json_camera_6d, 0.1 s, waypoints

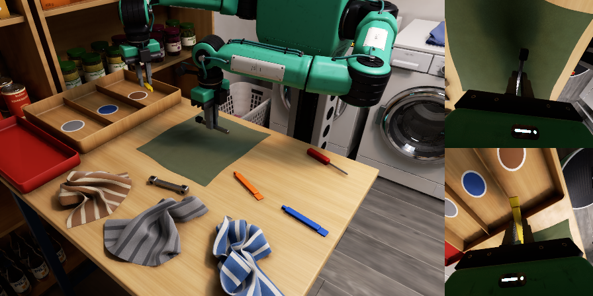R -245 -212 1045, 1 82 58, 86 -31 42, 15. L -30 -71 945, 1 81 58, 62 -46 63, 9. Base. Camera 551, -1 -81 -58
{"right": {"position": [-0.245, -0.212, 1.045], "rotation": [-0.516, -0.491, 0.702, 0.857, -0.307, 0.415], "gripper": 0.015}, "left": {"position": [-0.030, -0.071, 0.945], "rotation": [-0.781, -0.355, 0.514, 0.625, -0.461, 0.630], "gripper": 0.009}, "base": [0.000, 0.000, 0.000]}

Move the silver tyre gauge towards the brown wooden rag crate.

{"right": {"position": [-0.250, -0.220, 1.050], "rotation": [-0.609, -0.459, 0.647, 0.793, -0.359, 0.493], "gripper": 0.013}, "left": {"position": [-0.047, -0.060, 0.970], "rotation": [-0.785, -0.356, 0.507, 0.620, -0.459, 0.637], "gripper": 0.008}, "base": [0.000, 0.000, 0.000]}
